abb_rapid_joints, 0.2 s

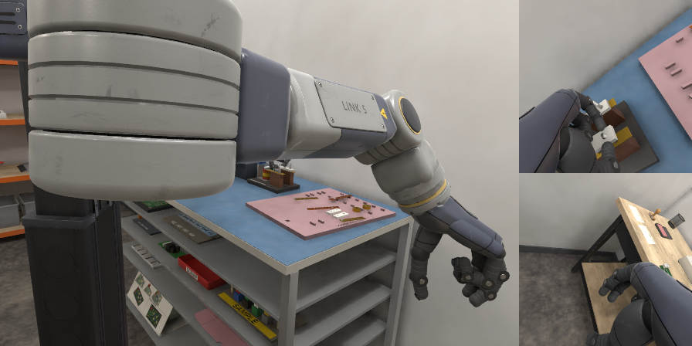R joints 65 97 -94 113 64 -60 58, 492 -240 175, 1 0 -100, 100 0 1, 49, tips 15 14 125, 24 79 126, 6 78 125, -10 40 66, -21 40 60. L joints 94 51 -36 68 41 -74 -17, 303 727 92, 2 0 -100, -75 -66 -1, 7, tips 18 -31 106, 18 -62 107, 7 -45 63, -10 -43 56, -22 -42 51. Torso joints 620. Base. Camera 251 -658 428, -2 97 -25, 100 3 4
T_ROB_R: MoveAbsJ [64.7,97.2,-94.4,112.7,63.8,-60.0,57.7], vmax, fine, tool0;
T_ROB_R: g_MoveTo 49.1;
T_ROB_R: Set_thumb [15.0,14.4,124.5];
T_ROB_R: Set_index [23.9,78.7,125.6];
T_ROB_R: Set_middle [5.9,78.4,125.4];
T_ROB_R: Set_ring [-10.2,39.8,66.5];
T_ROB_R: Set_little [-21.3,39.6,59.7];
T_ROB_L: MoveAbsJ [94.2,51.0,-35.7,67.7,40.7,-74.2,-17.2], vmax, fine, tool0;
T_ROB_L: g_MoveTo 7.2;
T_ROB_L: Set_thumb [18.1,-31.3,106.2];
T_ROB_L: Set_index [18.4,-62.1,107.5];
T_ROB_L: Set_middle [6.7,-44.8,63.1];
T_ROB_L: Set_ring [-9.9,-42.8,56.1];
T_ROB_L: Set_little [-22.0,-41.7,50.6];
Set_torso [619.7];
Set_base [0.0,0.0,0.0];

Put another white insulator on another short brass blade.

T_ROB_R: g_MoveTo 49.2;
T_ROB_R: Set_thumb [15.1,14.2,124.5];
T_ROB_R: Set_middle [5.8,77.5,125.4];
T_ROB_R: Set_ring [-10.3,39.9,66.4];
T_ROB_R: Set_little [-21.7,39.6,59.1];
T_ROB_L: MoveAbsJ [94.2,50.6,-35.7,67.3,40.6,-73.6,-17.6], vmax, fine, tool0;
T_ROB_L: g_MoveTo 0.0;
T_ROB_L: Set_thumb [17.7,-35.6,103.7];
T_ROB_L: Set_index [19.3,-56.3,104.9];
T_ROB_L: Set_ring [-10.1,-42.2,55.9];
T_ROB_L: Set_little [-21.7,-41.7,50.5];
Set_base [0.0,-0.1,0.0];
